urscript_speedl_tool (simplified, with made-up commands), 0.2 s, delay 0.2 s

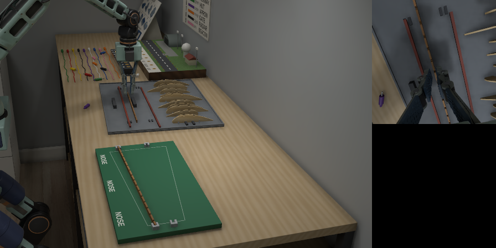R -205 637 1708, -1 100 0, 97 1 23, 12. Base. Camera 1537, 1 42 91, 100 -3 0

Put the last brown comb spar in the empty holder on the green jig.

speedl(in_tool([-0.002, -0.004, 0.032, 0.02, 0.01, 0.00]), a=5)
rq_move(233)
set_base([0.000, 0.000, 0.00])
